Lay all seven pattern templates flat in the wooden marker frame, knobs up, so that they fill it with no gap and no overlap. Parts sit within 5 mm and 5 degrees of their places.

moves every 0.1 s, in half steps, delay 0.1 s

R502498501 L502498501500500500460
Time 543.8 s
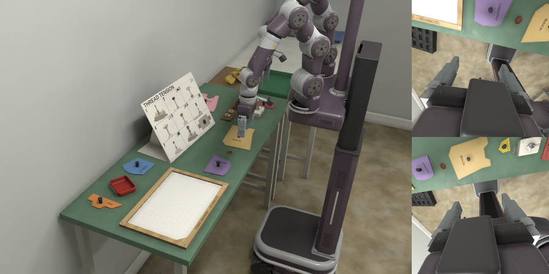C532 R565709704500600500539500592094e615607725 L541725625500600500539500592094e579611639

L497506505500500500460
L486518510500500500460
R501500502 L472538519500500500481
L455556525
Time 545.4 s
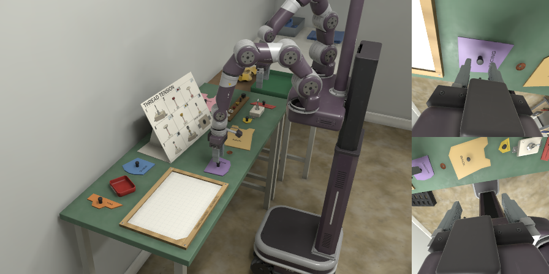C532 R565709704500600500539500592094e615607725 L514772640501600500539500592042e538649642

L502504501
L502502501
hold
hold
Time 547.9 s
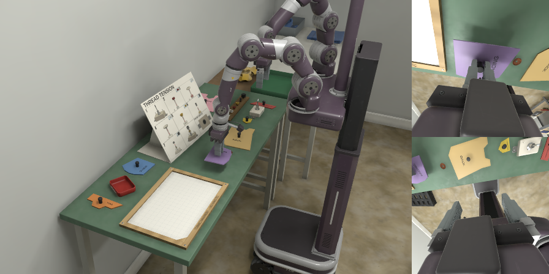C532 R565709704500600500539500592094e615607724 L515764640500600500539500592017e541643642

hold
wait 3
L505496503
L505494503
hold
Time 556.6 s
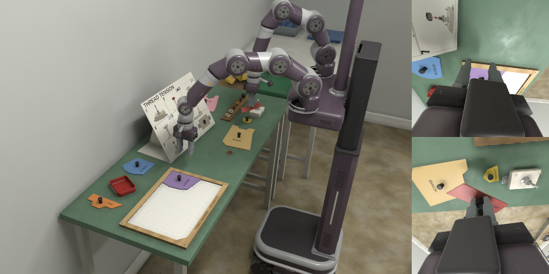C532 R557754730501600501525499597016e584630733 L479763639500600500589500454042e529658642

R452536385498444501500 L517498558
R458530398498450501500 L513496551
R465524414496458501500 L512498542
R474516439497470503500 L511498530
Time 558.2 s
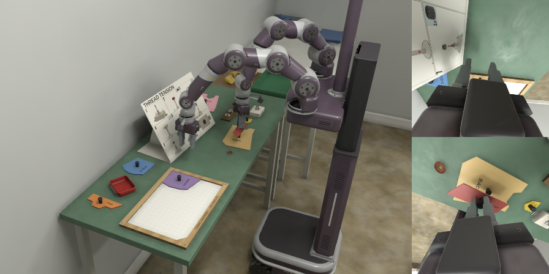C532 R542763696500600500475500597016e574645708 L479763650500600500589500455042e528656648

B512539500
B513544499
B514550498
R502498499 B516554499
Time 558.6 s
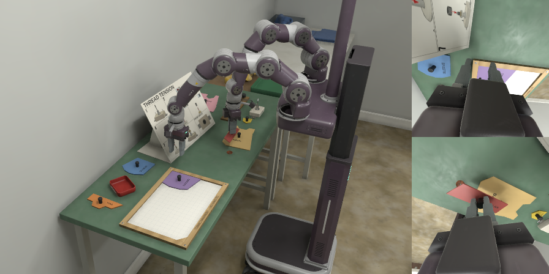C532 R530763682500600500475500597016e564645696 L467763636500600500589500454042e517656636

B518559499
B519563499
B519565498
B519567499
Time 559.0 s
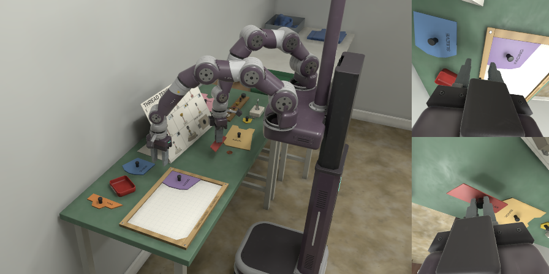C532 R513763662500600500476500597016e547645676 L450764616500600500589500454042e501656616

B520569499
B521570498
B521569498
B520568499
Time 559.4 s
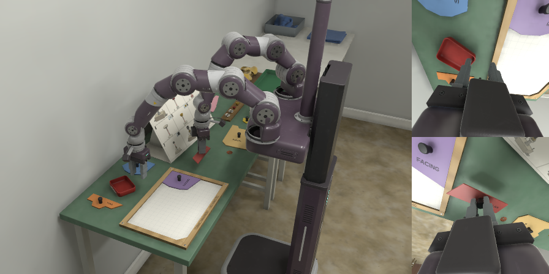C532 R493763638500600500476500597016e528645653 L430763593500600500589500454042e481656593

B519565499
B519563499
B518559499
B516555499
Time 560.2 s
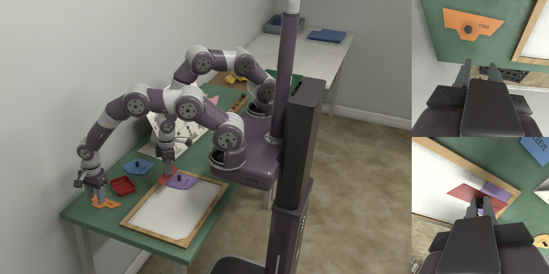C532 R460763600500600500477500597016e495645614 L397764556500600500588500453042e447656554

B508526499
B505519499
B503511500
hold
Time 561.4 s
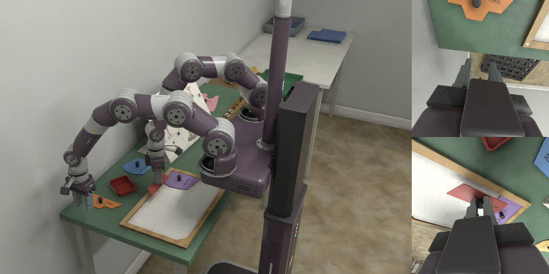C532 R453767591500600500477500597016e485648603 L390764547500600500588500453042e439656544

R501530496
R502522499
R502512499
R502506499
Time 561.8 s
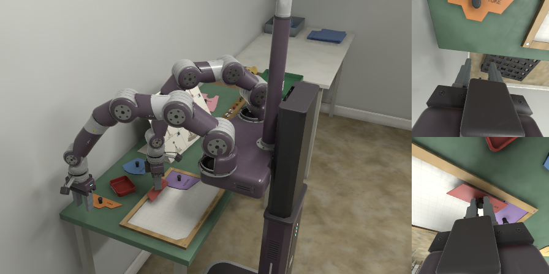C532 R452774590500600500477500597016e483654601 L390764548500600500588500453042e439656544

R502504499
R502504501
R502502501
hold
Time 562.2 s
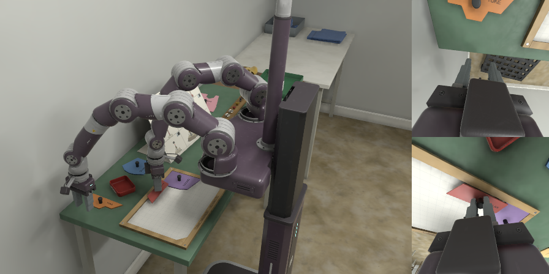C532 R452775590500600500477500597016e482655601 L390763548500600500588500453042e439656544

R504500499
hold
hold
hold
R505498496
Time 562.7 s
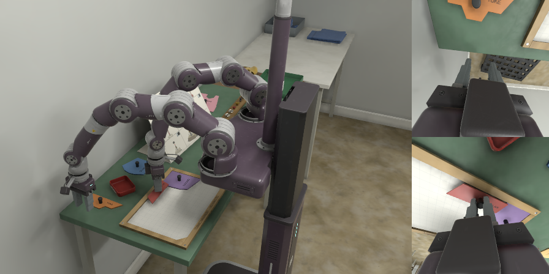C532 R452775590500600500477500597016e482655601 L390763548500600500588500453042e439656544

R507498494500498500500
R507498496
R504500499
R502506501
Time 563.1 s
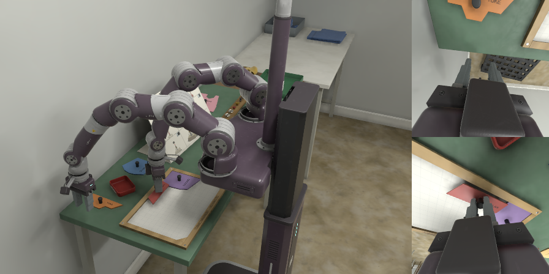C532 R453775589500600500476500597016e482655600 L390763548500600500588500453042e439656544

R502512501
R501512504
R502508506
R502502506
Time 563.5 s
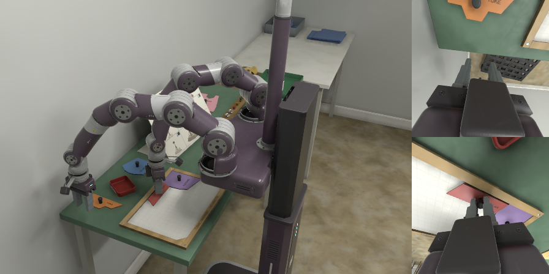C532 R453778589500600500476500597016e482657600 L390764548500600500588500453042e439656544

R502498506
hold
R501498504500500500526
hold
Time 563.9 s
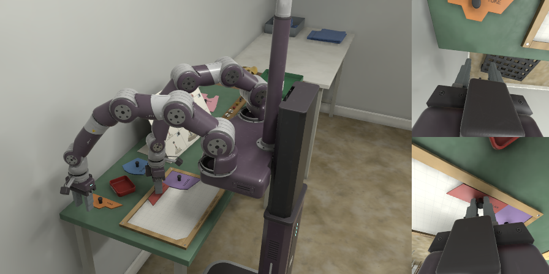C532 R453778590500600500476500597021e482658601 L390763548500600500588500453042e439656544

hold
R502498499
hold
hold
hold
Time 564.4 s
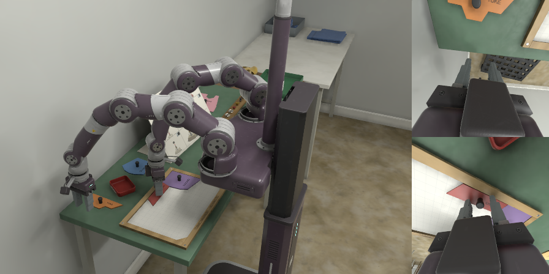C532 R453778590500600500476500597042e481658601 L390763548500600500588500453042e439656544

hold
R502480501 L504496505
R502460501 L505496511
R500444508 L507496519
R497438518500502500500 L510498526
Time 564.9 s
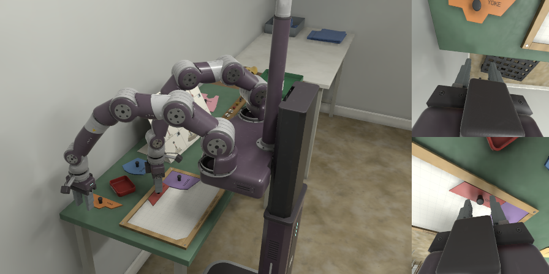C532 R453773590500600500476500597042e483654601 L390763549500600500588500453042e439655545

R483450534500504500500 L509496533
R470468555500508500500 L511496537
R456484577500510500500 L512496542
R444492593502512499500 L514494550
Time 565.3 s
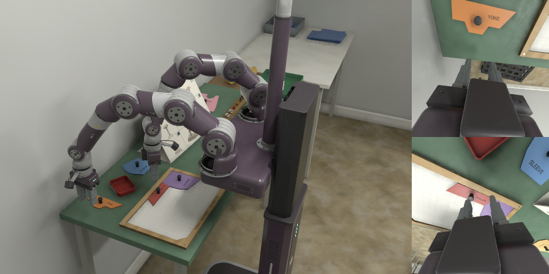C532 R447763599500600499480501598042e484647607 L392763556500600500588500453042e440655549

R440496603502514499500 L516494554
R443498606500514500500 L517496553
R447502605501514502500 L517498551
R452506599502514501500 L513502546
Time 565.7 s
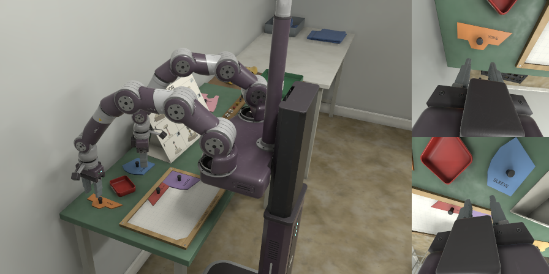C532 R434763620501600499490501599042e479650621 L395763567500600499588500453042e441654555

R460514584502512501500 L511510538
R469520565502508501500 L510516528
R481532541 L509526516
R491538519501502502500 L506534505
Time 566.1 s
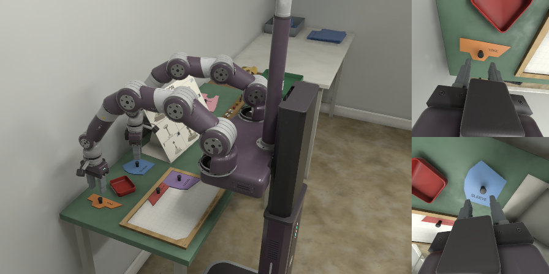C532 R426767636501600500497500600042e475658631 L396766575500600499588500453042e442656561

R498536507501502502500 L502532499
R501526502 L502522499
L502512501
L501506502
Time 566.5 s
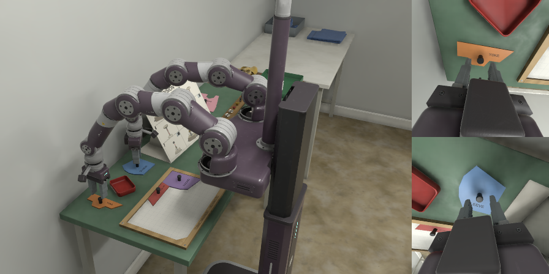C532 R425774638501600500498500600042e473665633 L397772575500600500588500453042e440661561

R502498499 L502504501
L504504501
hold
hold
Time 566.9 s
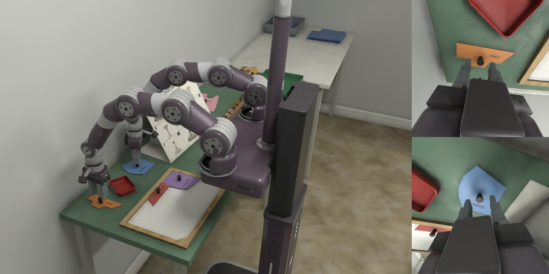C532 R425774638500600500498500600042e473666633 L397773575500600500588500453042e440663562

R502498501
L502498499
hold
hold
L502498499
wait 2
R500510500 L502510499
R499522498 L502520499
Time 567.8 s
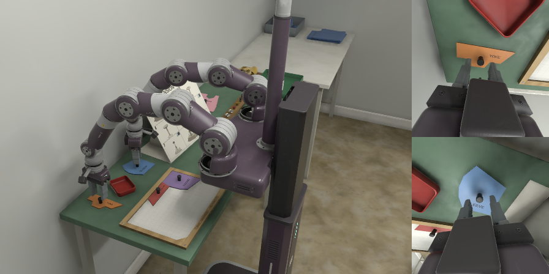C532 R425774638500600500498500600042e473666633 L396774575500600500588500453042e440663562

R499526498 L502524499
R500522500 L502520499
R500512500 L504514499
R502506499501500502460 L504508501500500500460
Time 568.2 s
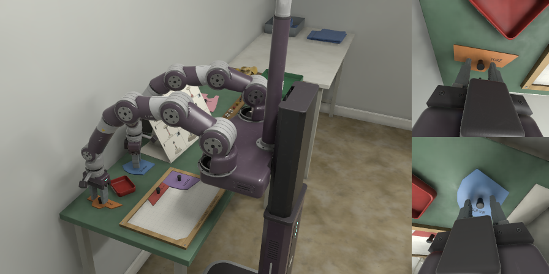C532 R424779637500600500498500600042e472671633 L396779575500600500588500453042e439667562

R502502499501500502460 L502504501500500500460
R502502501500500500463 L502500499500500500460
L502498499500500500483
R502498501 L502496499
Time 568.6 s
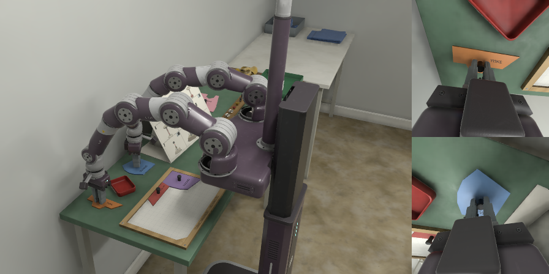C532 R424780637500600500498500600017e472672633 L397780575500600500588499453016e439668562

R504484501 L502482501
R504468501 L502466501
R502444501 L502444499
R502432501 L503432497
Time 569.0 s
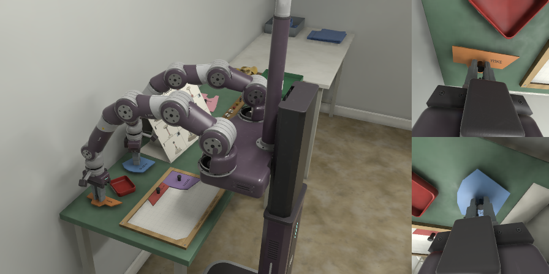C532 R424776638500600500498500600017e472669633 L397775575500600500588500453016e439665562

R502436499 L502436499
R504452499 L502452501
R502472499 L501474502
L502490499500500500500
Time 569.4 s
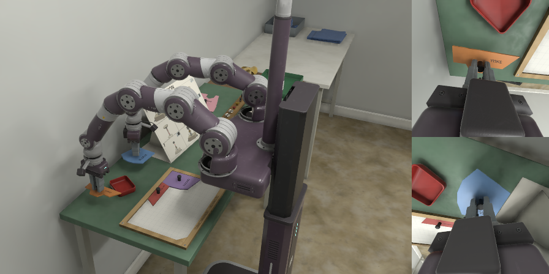C532 R424764637500600500498500600017e475659633 L396764575500600500588500453016e442656561

hold
hold
R507498490 L504496501500490500500
R517498479500498500500 L509496502500478500500
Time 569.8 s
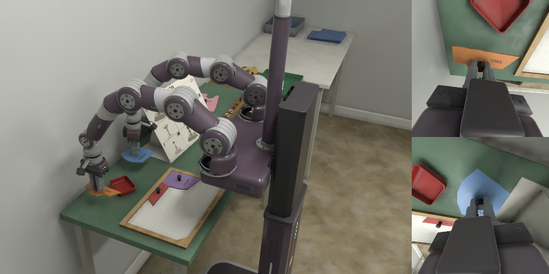C532 R424764637500600500498500600017e475658633 L396764575500600500589500454016e442655561

R530496466 L515498500500462500500
R544496458500496500500 L518498499500448500500
R556496457500496500500 L520498498500436500500
R566496460500496500500 L522498498500432500500
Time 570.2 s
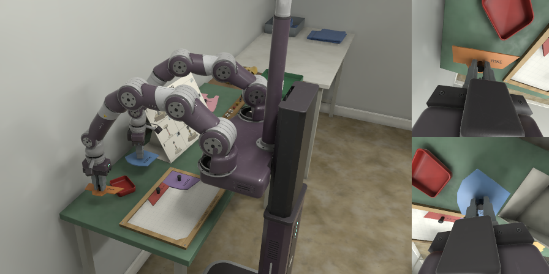C532 R431764630500600500496500600017e477654629 L399764575500600500599500484016e443654561

R571496465498496499500 L522498498500430500500
R572498467498496499500 L522498498500430500500
R572498469499496498500 L521496500500428500500
R573498471 L521498500500428500500
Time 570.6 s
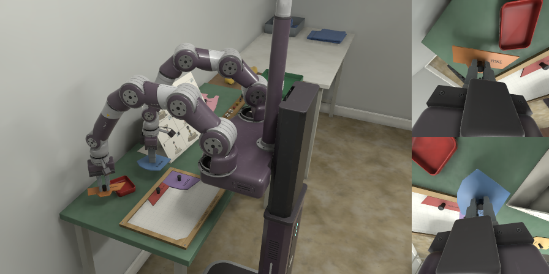C532 R446764622500600500493500600017e481647624 L403764574500600500594500535016e445652561

R573498473500496500500 L520498498500430500500
R569500474 L520496498499432498500
R562500476499498498500 L519496501500438500500
R550498479499498498500 L516498499500448500500
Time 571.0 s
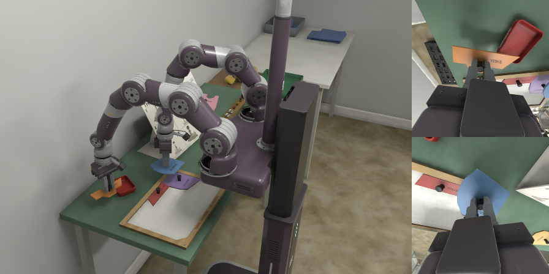C532 R460764617499600500491500600017e486642620 L407763574501600500564500577016e446650561

R535498484 L510498499500464500500
R524498489 L508498500500476500500
R513498496500498500500 L506498500500488500500
hold
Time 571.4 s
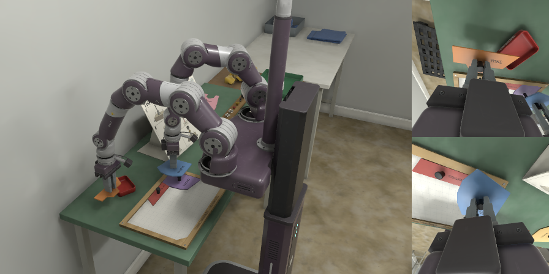C532 R467764614500600500490500599017e489640617 L409763574500600500543500590016e447649561

hold
R502498499
B499500500
B491501500
B477502500
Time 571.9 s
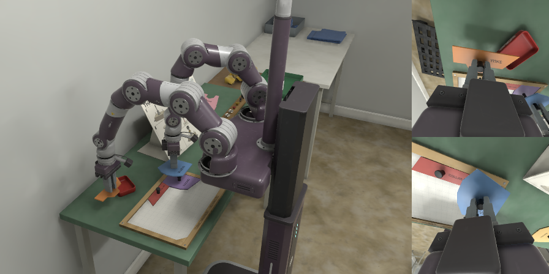C532 R467764614500600500489500599017e489640617 L409764574500600500543500590016e447649561

B462503499
B451504499
B445505499
B446504499
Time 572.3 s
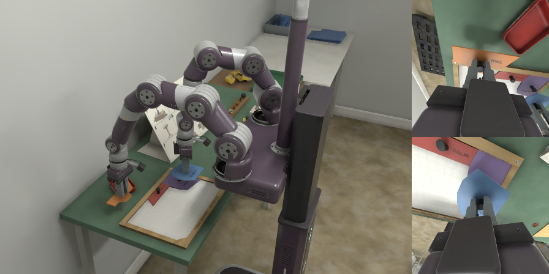C532 R483763605500600500489500599017e502639609 L425763565500600500543500590016e460648554

B453504499
B465503499
B481501500
hold
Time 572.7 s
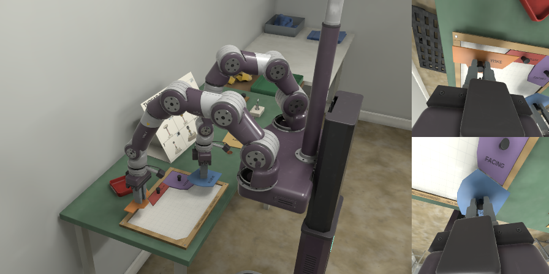C532 R499763596499600500490499599017e519640600 L441763557500600500543500590016e477649545

hold
hold
hold
hold
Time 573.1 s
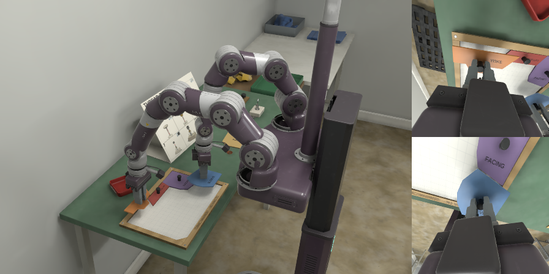C532 R498764597500600500489500599017e520640600 L440764557501600500543500590016e478649544

hold
hold
hold
R502512499 L502514501
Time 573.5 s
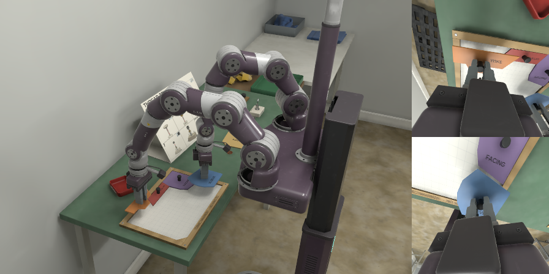C532 R499763597500600500489500599017e521640600 L441763557500600500543500590016e478649544

R506526498 L506528500
R506534498 L506536500
R504536499 L504536501
R502530499 L504530501
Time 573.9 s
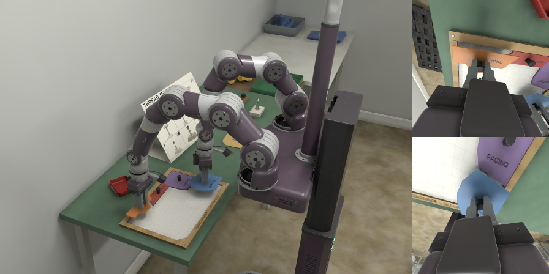C532 R499769596500600500489500599017e518644599 L441770557501600500543500590016e477653545

R502520499 L504522499
R502510499 L502512499
R502506499 L502508499
R502504501 L502504501
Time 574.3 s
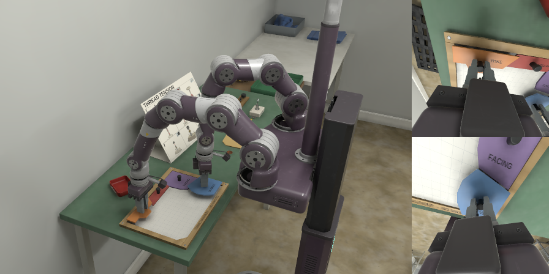C532 R499774596500600500489500599017e516648599 L441774557500600500543500590016e475657545

R502502501 L502502499
R502502501 L502500499
R504502499 L502500499
hold
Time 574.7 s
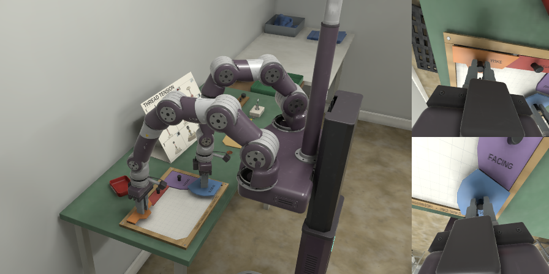C532 R499775596500600500489500599017e516649599 L441775557500600500543500590016e475658545

hold
R502498501
hold
L502498501
R500500500500502500500 L503500503500498500500
R498502499 L504500505
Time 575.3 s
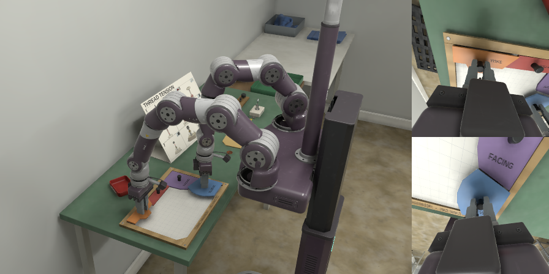C532 R499775596500600500490500599017e516650598 L441776557500600500543500590016e475658545

hold
R500502500 L502500501
R502504499 L502504501
R504506499 L502506501
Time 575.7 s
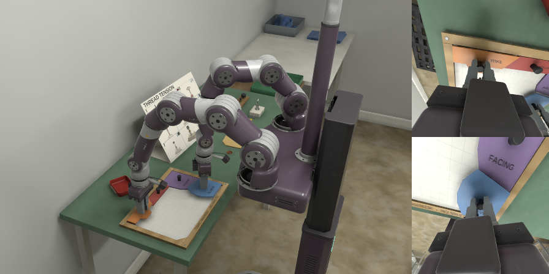C532 R499776596500600500490500600017e515650598 L441776558500600500542500591016e475659546

R504508499 L502506499
R502508499 L502506499
R502506501 L500504500
R506502505 L500502500
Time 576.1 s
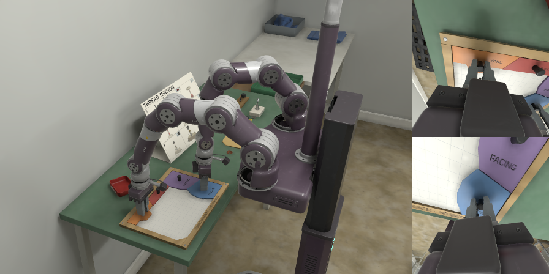C532 R499778596500600500490500600017e515652598 L441778558501600500542500591016e475660546

R506500507 L500500500
R506500505
hold
R505500503499500498525 L500500500499498502526
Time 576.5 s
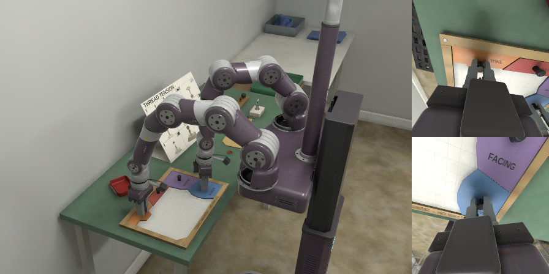C532 R499778597500600500490500599017e514653599 L441778558501600500543499590016e474661546

hold
L502500499500500500500
R502496499
hold
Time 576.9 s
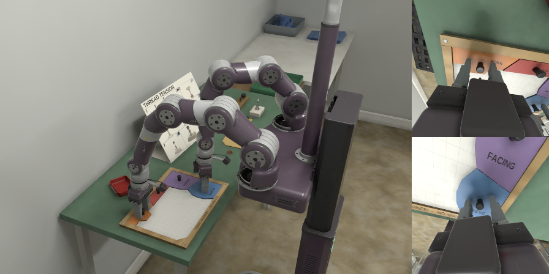C532 R500779597501600500490500600042e514653599 L441779557500600500542500591042e474661546

hold
hold
hold
R501482502 L502480501
R501464504 L505462503
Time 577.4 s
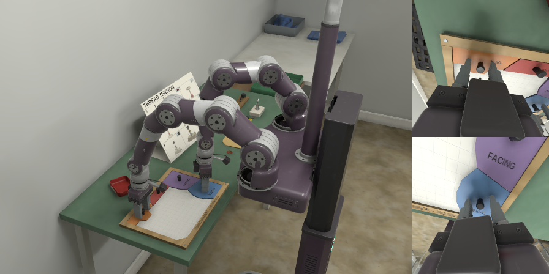C532 R500778597501600500490500600042e514653599 L441779557500600500542500591042e474661546

R502444506 L511440503
R503436510 L518430503500504500500
R499446519 L534440511500510500500
R496466530500502500500 L557462517499516498500
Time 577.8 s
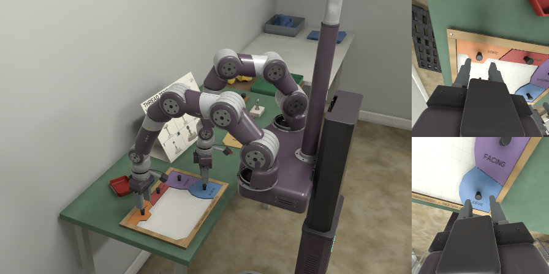C532 R499766598500600500490500600042e518643600 L443766558499600500544500590042e478651545

R492480546 L583478528498524499500
R490488559 L602486537500532500500
R490494565 L616494539500534500500
R488498568 L622498540499536498500
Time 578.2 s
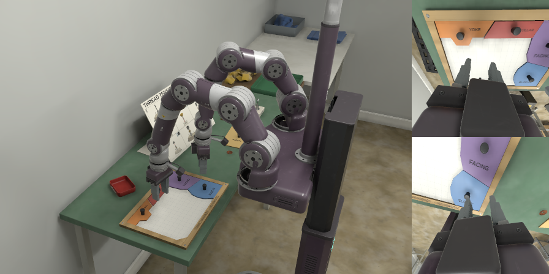C532 R497763609500600499491501600042e520639608 L461762565499600500560500580042e487642550

R488500566502502499500 L622502540499536498500
R487500564 L620504540501536498500
R488500560 L616504541501534498500
R487502556 L614504542499534498500
